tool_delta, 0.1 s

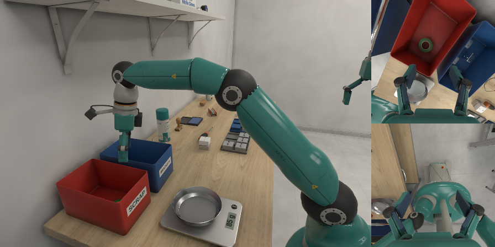R 548 220 608, 0 100 0, 93 0 -37, 96. L -197 324 550, -15 99 -3, -15 1 99, 74. Camera 522, -1 39 92, 100 3 0

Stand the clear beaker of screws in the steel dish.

R500500500 L471539489501508498500
